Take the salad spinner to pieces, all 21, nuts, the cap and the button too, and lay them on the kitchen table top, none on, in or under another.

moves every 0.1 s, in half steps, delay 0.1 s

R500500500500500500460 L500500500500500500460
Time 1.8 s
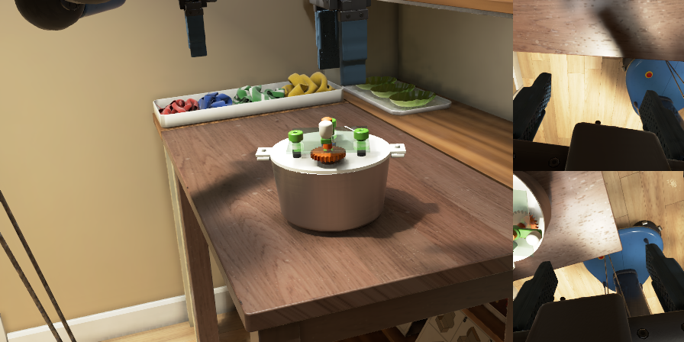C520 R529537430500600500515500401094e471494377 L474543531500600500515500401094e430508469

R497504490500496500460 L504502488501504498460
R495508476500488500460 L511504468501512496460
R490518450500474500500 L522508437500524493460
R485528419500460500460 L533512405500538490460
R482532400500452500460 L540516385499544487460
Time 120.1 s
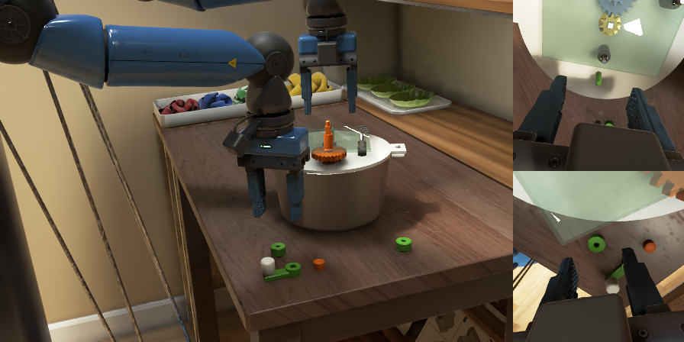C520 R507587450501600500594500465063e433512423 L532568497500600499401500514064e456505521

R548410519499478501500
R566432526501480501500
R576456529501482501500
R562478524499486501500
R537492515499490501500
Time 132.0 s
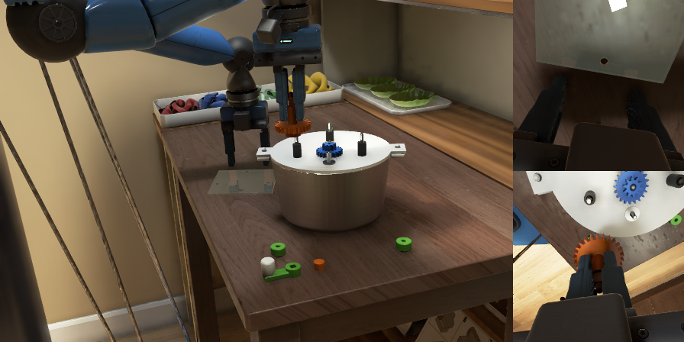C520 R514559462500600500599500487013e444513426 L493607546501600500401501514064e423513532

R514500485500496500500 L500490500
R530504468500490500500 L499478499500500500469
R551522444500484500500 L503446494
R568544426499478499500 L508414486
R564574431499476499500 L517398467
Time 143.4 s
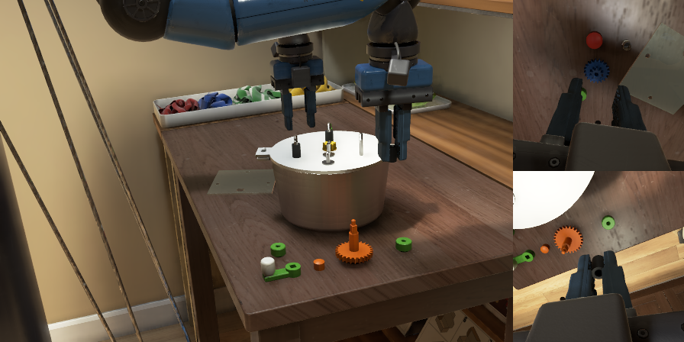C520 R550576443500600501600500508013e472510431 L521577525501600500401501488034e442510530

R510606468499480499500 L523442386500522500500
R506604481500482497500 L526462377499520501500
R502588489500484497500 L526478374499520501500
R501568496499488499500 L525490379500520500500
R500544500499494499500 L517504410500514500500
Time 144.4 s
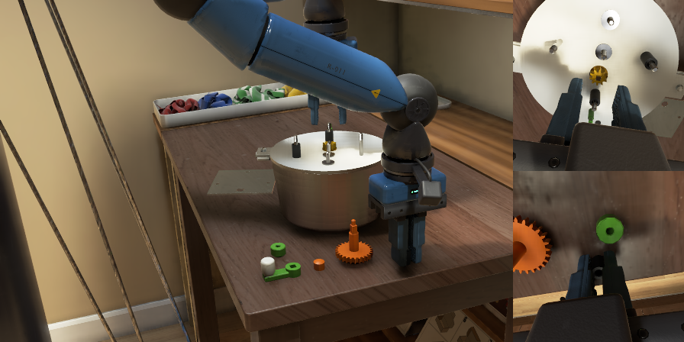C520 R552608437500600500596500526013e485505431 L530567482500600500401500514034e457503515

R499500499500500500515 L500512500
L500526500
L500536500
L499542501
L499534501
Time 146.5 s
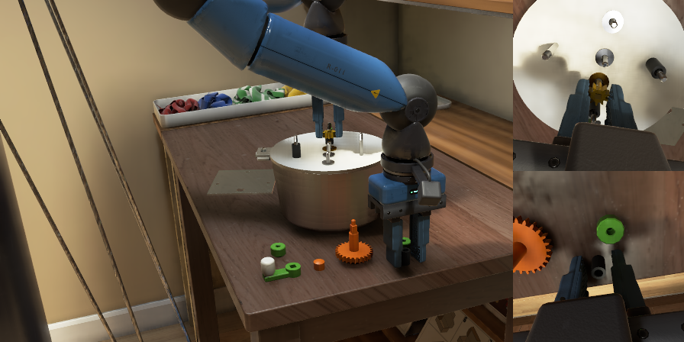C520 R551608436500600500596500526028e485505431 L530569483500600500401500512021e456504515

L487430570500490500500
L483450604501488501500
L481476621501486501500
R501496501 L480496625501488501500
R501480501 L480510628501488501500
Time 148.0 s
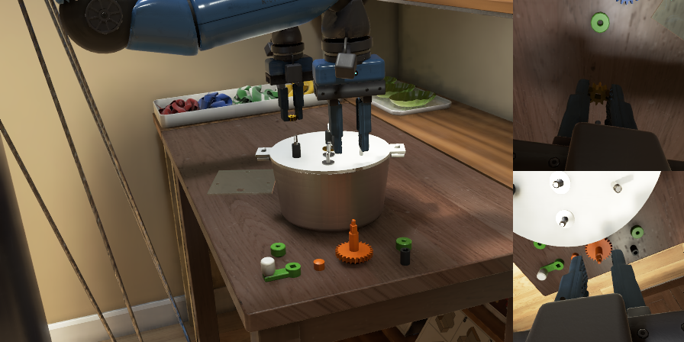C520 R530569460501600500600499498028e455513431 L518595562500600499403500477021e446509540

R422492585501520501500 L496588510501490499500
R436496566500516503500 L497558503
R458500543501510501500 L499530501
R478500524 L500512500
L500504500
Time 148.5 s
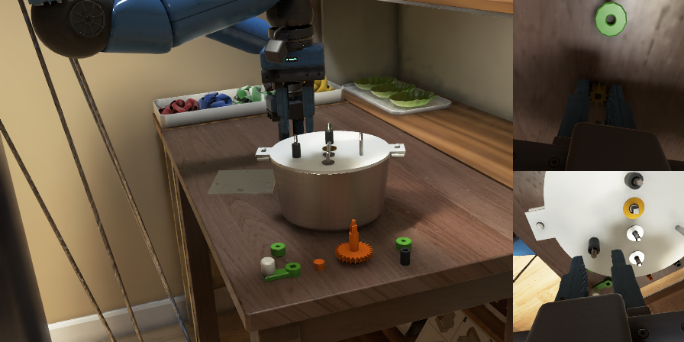C520 R516568475501600500599499486028e450513430 L518609563501600500404500473021e454506543

R499500501
hold
hold
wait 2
R500500503
hold
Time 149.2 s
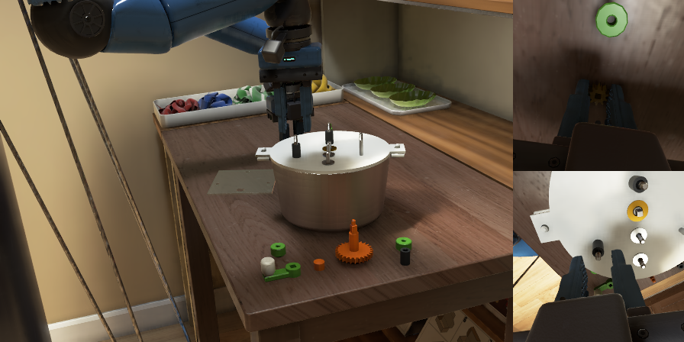C520 R516568476501600500599499486028e450513430 L518609563501600500404501473021e454505543

R500500500
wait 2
R500510500499500501500 L499500499500500500514
R499522499 L499500499500500500513
R499534499 L500500500
R500540500
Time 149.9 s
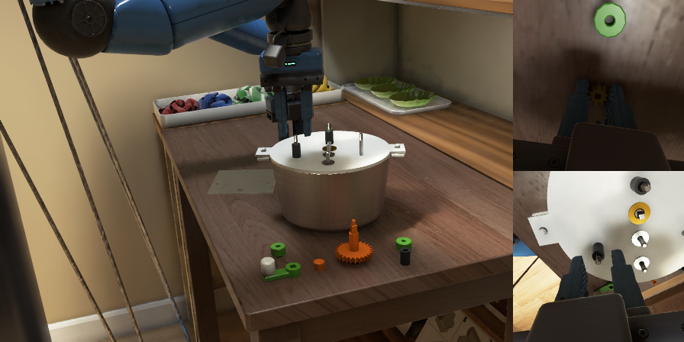C520 R516571475500600500599500486028e450513430 L517609563500600500404500473034e454506543

R500532500
R500520500
R500510500
hold
hold
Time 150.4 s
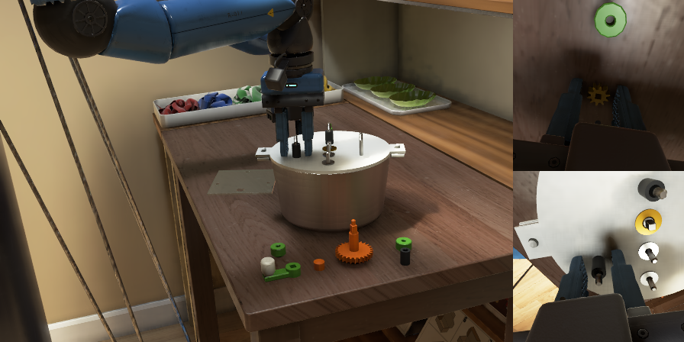C520 R516578475500600500599500486028e450513430 L517609563501600500404500473034e454506543

R500498500500500500472
hold
hold
hold
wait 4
R500482500 L500488500
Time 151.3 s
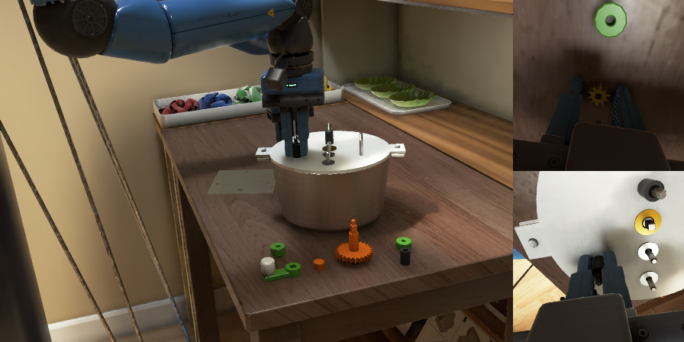C520 R516578476500600500599500486013e450513430 L517609563501600500404501473034e454506543

R500464500 L500472500500500500494
R499450499 L501444493500504500500
R498446493 L501416484500510500500
R504454463500494500500 L506400467500514500500
R510470427500486500500 L510400444500516503500
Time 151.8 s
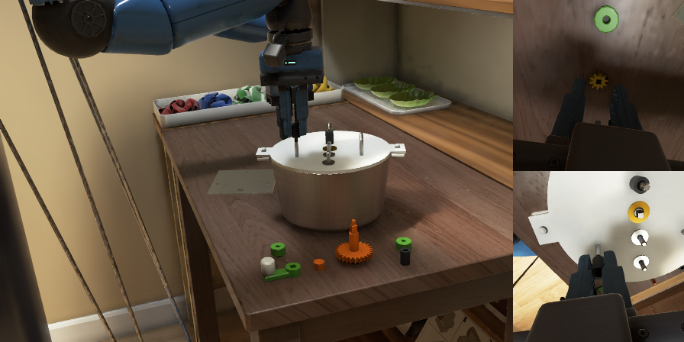C520 R516566474500600500599500487013e449513429 L518594561501600500403501478028e444509539

R514494399500482500500 L514414423500516503500
R518516383500482500500 L517428407499514501500
R519538385499482499500 L518444397499514501500
R517558393497480500500 L521456392500516500500
R513578409497480500500 L522466387499516501500
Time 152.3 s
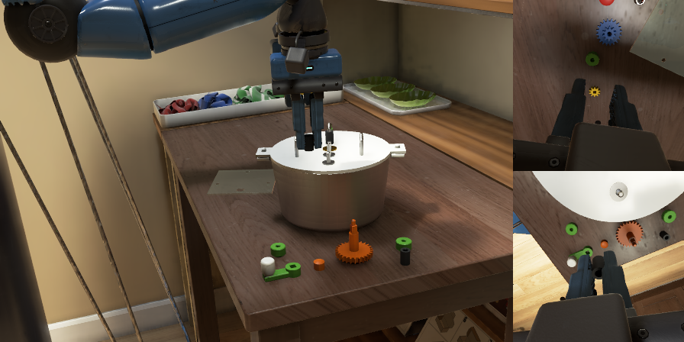C520 R520570445500600501600500504013e442513427 L522573537500600501400500492028e443510532

R511596426499480499500 L522476384499514501500
R508610447497480497500 L522484382497514500500
R507614466497482497500 L522488382497516500500
R503602481499484499500 L522492384500516500500
R501580493501488499500 L520498393500514500500
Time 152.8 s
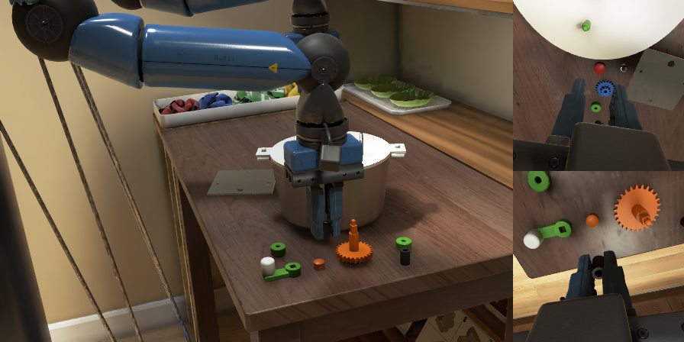C520 R523598429499600500598501522013e448513428 L528568505500600500400500507028e451507523

R499552499500492500500 L515500419499510499500
R500524500 L509498449497506500500
R499508501499500499500 L505498477
R499502501 L501498496
hold
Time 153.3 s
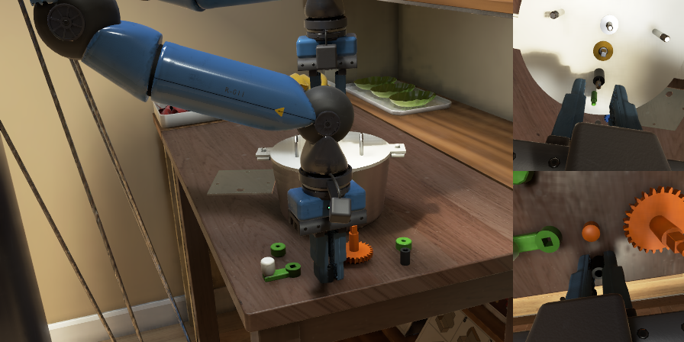C520 R523608429500600500596500526013e451513428 L531567489500600500401500513028e456504518

hold
R500500500500500500515 L500512500
L500526500501502499500
L500536500
L500542500500500500500
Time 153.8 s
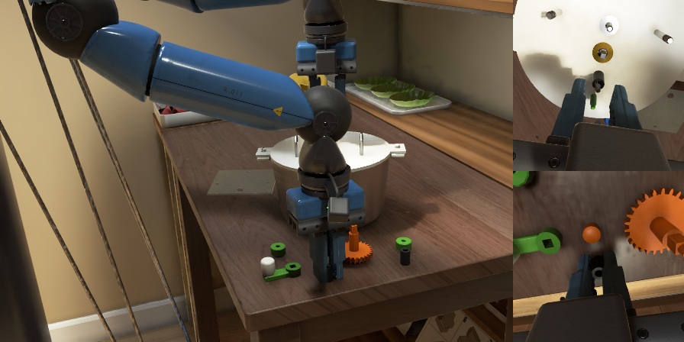C520 R523608429500600500596500526013e451513428 L531571489500600500401500514028e456504518

L500534500
L500520500
L500508500
hold
hold
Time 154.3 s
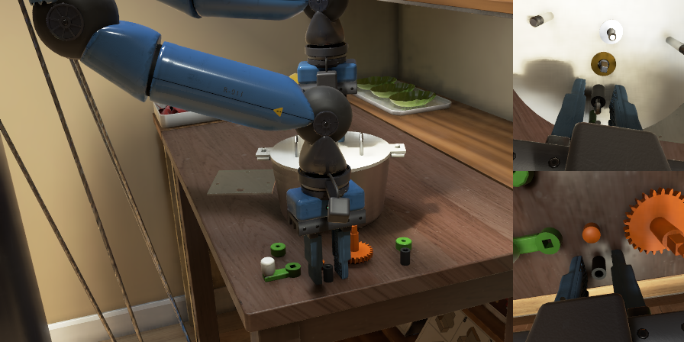C520 R523608429500600500596500526028e451513428 L531578489500600500401500514028e457503517

L500500500500500500472
hold
hold
hold
hold
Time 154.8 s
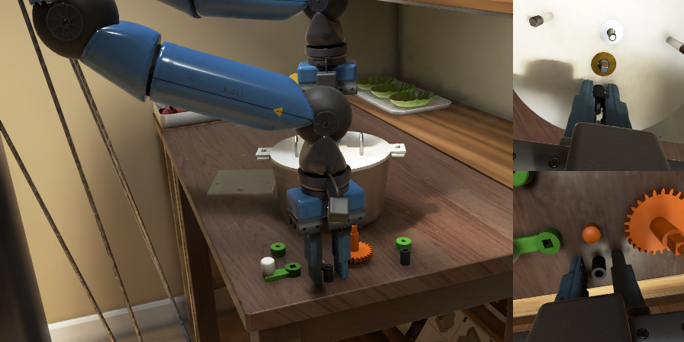C520 R523608429500600500596500526028e451513428 L531578489500600500401500514013e458503517

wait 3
L500482500
L500462500
L499450499
L497446506
L492454539501494501500
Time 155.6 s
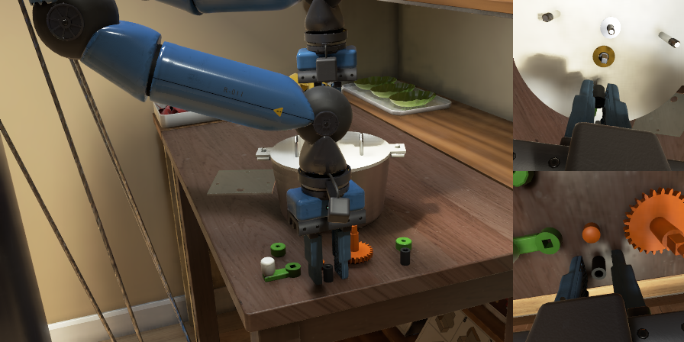C520 R523608429500600500596500526028e451513428 L531569489501600500401501514013e456504518

L483470577501488501500
L479490606500486500500
L475504621500484500500
L473516624500484500500
L474526623501484501500
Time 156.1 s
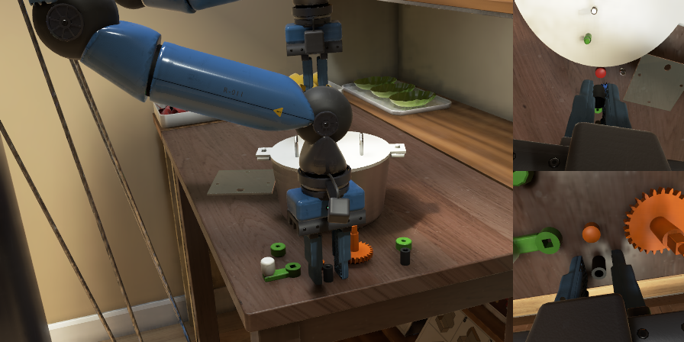C520 R523608429500600500596500526028e451513428 L526565515500600500400500502013e446509528

L477540617501482501500
L476554611501482501500
L479572600501484499500
L482588587501484499500
L487604567503484500500
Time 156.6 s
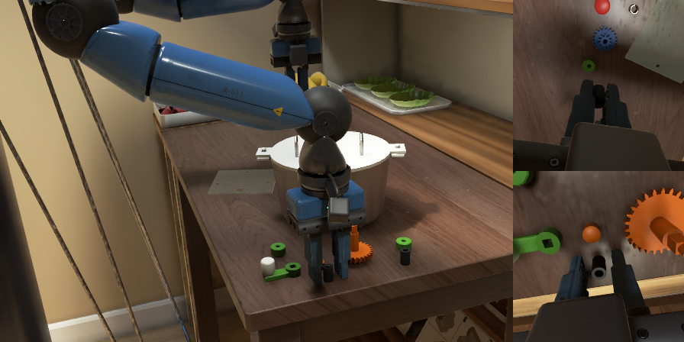C520 R523608429500600500596500526028e451513428 L520580545500600499401500486013e442510535

L492610547503484500500
L494600527501486499500
L499580510501490499500
L500552503501494499500
L500526500
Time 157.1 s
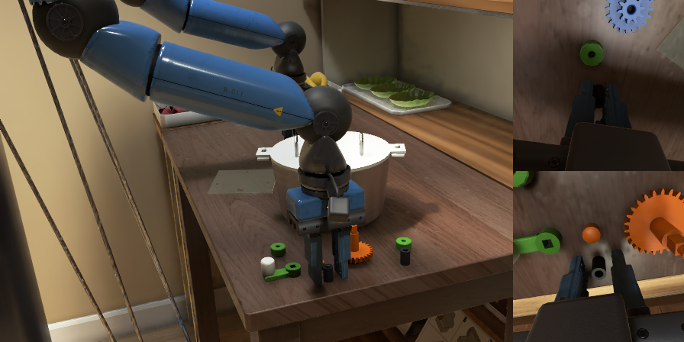C520 R523608429500600500596500526028e451513428 L518606554499600500404500474013e451507539

L499510499
hold
hold
hold
L500500500500500500515
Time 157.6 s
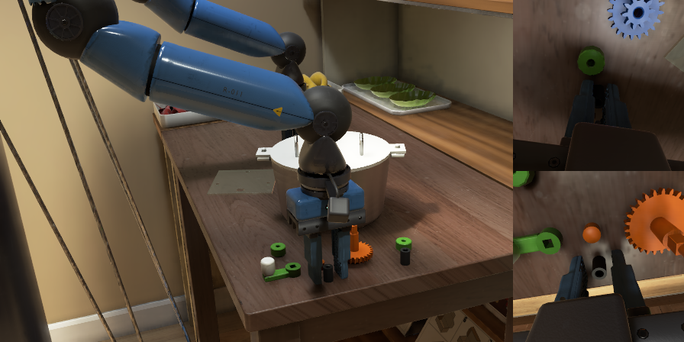C520 R523608429500600500596500526028e451513428 L518608554500600500404500473013e452507539

hold
hold
hold
hold
hold
L500488500
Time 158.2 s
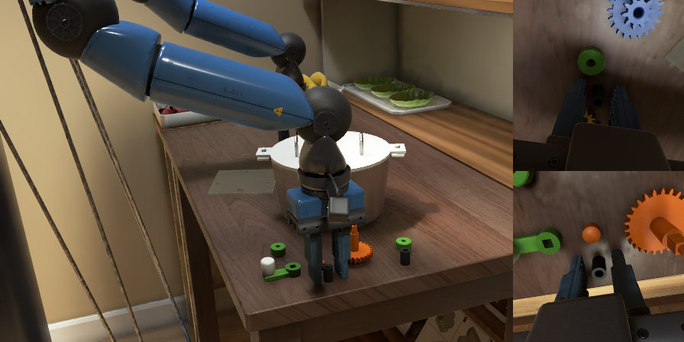C520 R523608429500600500596500526028e451513428 L518608554500600500404500473028e452507539

L500470500
L500442494500504500500
L501412484500508500500
L504398466500512500500
L507404442499516501500
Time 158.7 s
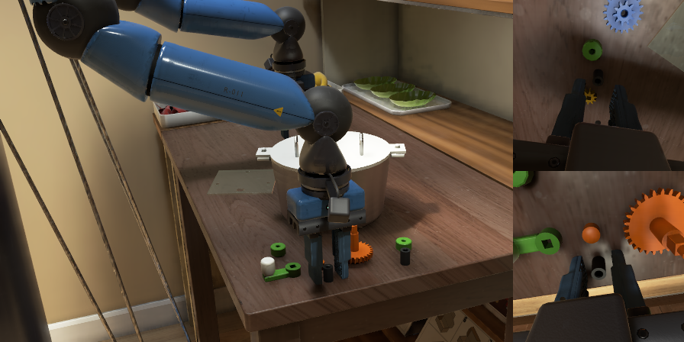C520 R523608429500600500596500526028e451513428 L519589550501600500402501479028e442510536

L511418417499516501500
L514434402499514501500
L517448393499514501500
L516460387500516500500
L516470382500516500500
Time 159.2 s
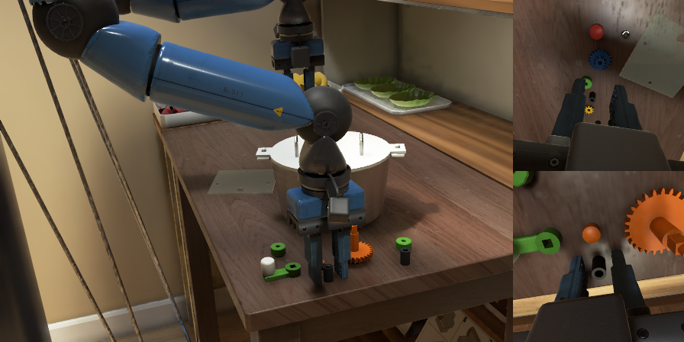C520 R523608429500600500596500526028e451513428 L522572524501600501400501493028e442510530

L516478382499514501500
L516484379499514501500
L517490378499514501500
L518494380499514501500
L516496385499514499500
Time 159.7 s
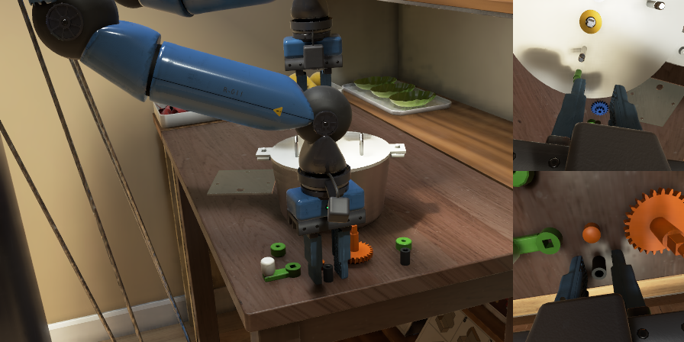C520 R523608429500600499596500526028e451513428 L527568490500600501400500507028e452506519

L513496403499512499500
L509498435499508499500
L504500466497504500500
L501500487499502501500
hold
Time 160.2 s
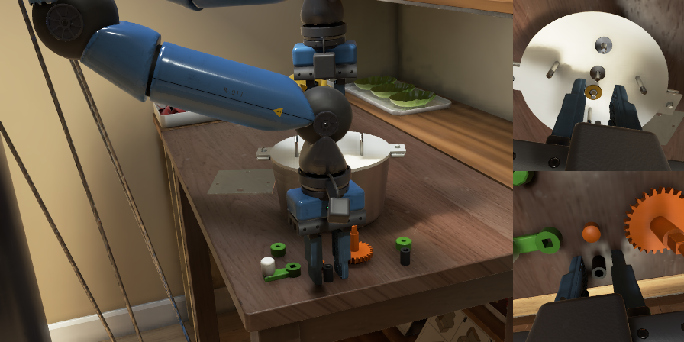C520 R523608429500600500596500526028e451513428 L529568474500600500401500514028e458502511

hold
hold
L500512500
L500528500
L499542501
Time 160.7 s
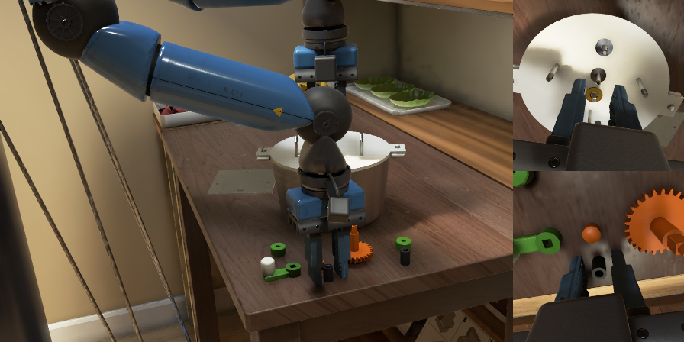C520 R523608429500600500596500526028e451513428 L529571474500600500401500514028e459501511

L499546501499502499500
L500536500
L500522500
L500510500
hold
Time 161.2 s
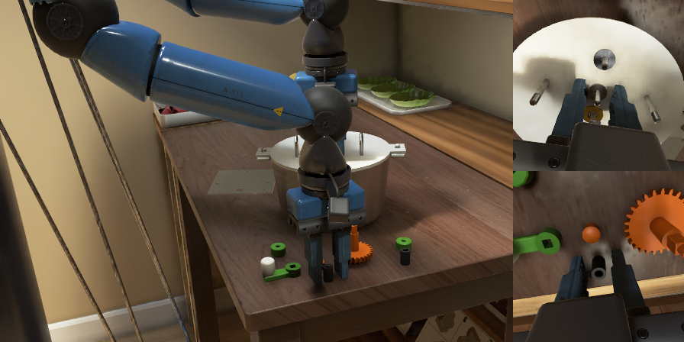C520 R523608429500600500596500526028e451513428 L529579475500600500401500515028e460501511

L500500500500500500472
hold
hold
hold
hold
L500500500
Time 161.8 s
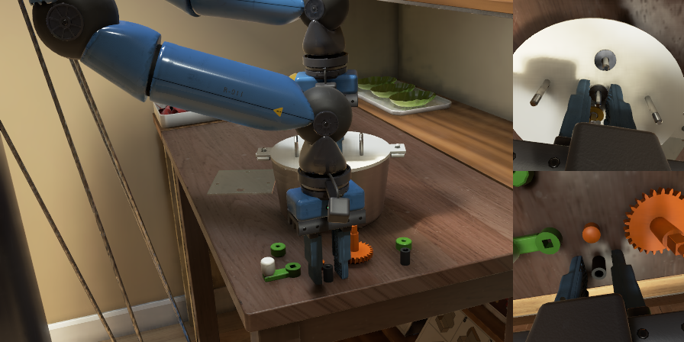C520 R523608429500600500596500526028e451513428 L529579475500600500401500515019e460501511

hold
hold
L500490500
L500482500
L500478500
L500474500
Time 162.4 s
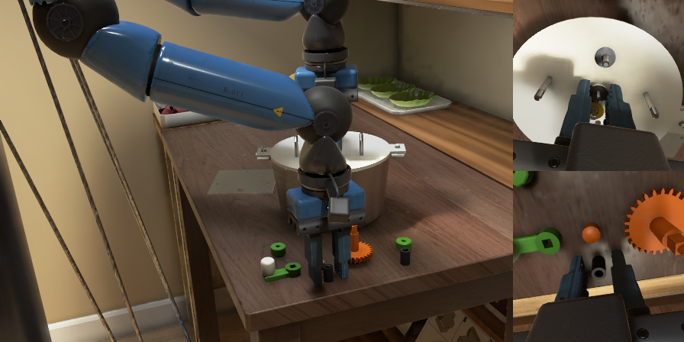C520 R523608429500600500596500526028e451513428 L529576475500600500401500515019e459501511

L500474500
L497474503500498500500
L488468522500496500500
L479462546500492500500
L465474582500488500500
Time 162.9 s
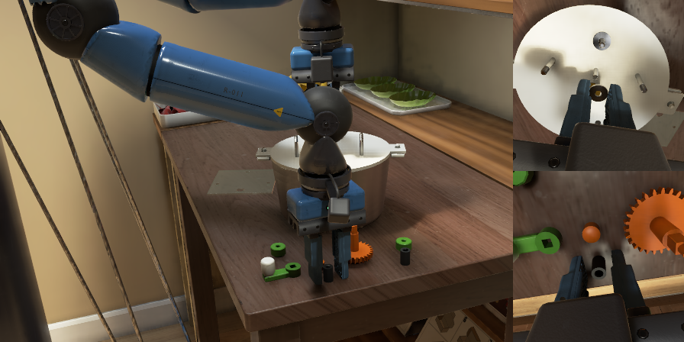C520 R523608429500600500596500526028e451513428 L527567480501600499401501511019e454504515

L452490608501486501500
L447502620501486501500
L446510621501486501500
L446518618501486501500
L447526617501486499500
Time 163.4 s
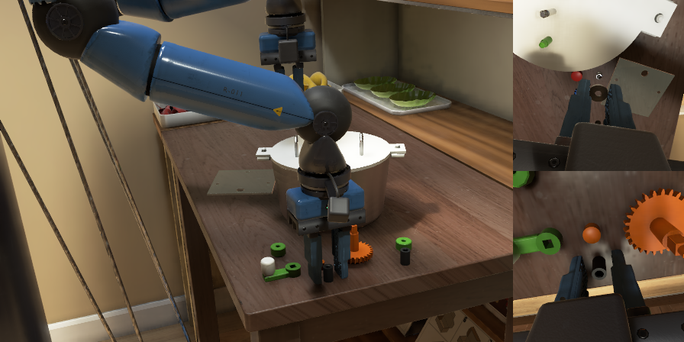C520 R522608429500600500596500526028e451513428 L513568511500600499400500498019e435512528

L448538615501484499500
L452550611501484501500
L455566602501486501500
L459582592503486500500
L468600574503486500500
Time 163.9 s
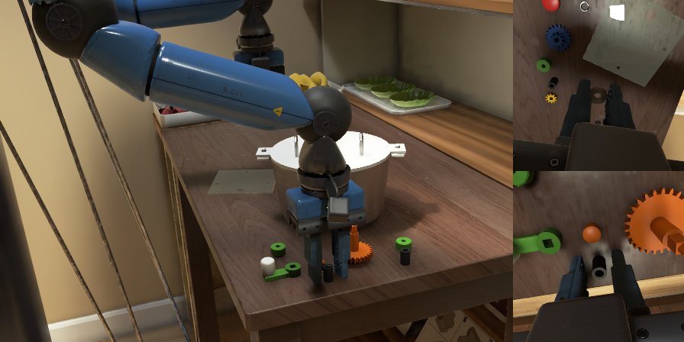C520 R522608429500600500596500526028e451513428 L500584540500600499401500483018e422513532

L477612552503486500500
L487602532501488499500
L494584516501490499500
L497554506
L499526501
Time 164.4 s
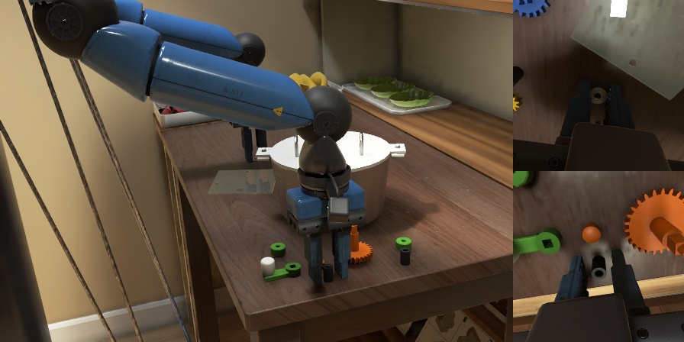C520 R523608429500600500596500526028e451513428 L497608548500600500404500474018e427513533

L500510500
hold
hold
hold
L500500500500498500514
L500500500500498500511
